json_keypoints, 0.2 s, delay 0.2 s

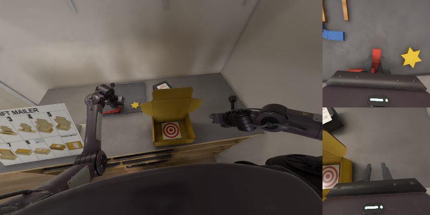R 390 -357 915, 57 -3 -82, -5 -100 0, 30. L 620 211 820, 26 -4 -97, -15 -99 0, 23. Base. Head -9 54. Camera 126 -13 1441, 57 -9 -82, -15 -99 0
{"right": {"points": [321.1, -353.5, 1013.6, 391.1, -332.1, 915.3, 388.5, -381.7, 915.2]}, "left": {"points": [588.5, 215.7, 935.4, 616.2, 189.7, 819.6, 622.8, 232.0, 819.6]}, "base": [0.0, 0.0, 0.000], "head": [-0.150, 0.950]}

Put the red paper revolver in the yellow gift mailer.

{"right": {"points": [321.3, -353.3, 1013.6, 391.3, -331.9, 915.3, 388.7, -381.5, 915.2]}, "left": {"points": [588.7, 215.7, 945.2, 616.8, 192.5, 829.3, 622.5, 229.4, 829.4]}}
